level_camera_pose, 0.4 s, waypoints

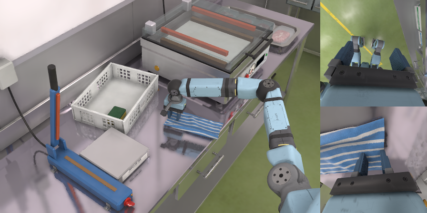R 79 1207 1299, 0 100 0, -93 0 36, 33. L -29 1041 434, 0 100 0, -15 0 99, 94. Camera 2071, 1 66 75, 100 -1 0
R520802575500600500407500536033 L493760359500600500485500599094

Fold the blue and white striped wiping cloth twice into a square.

R518803575501600500407501536019
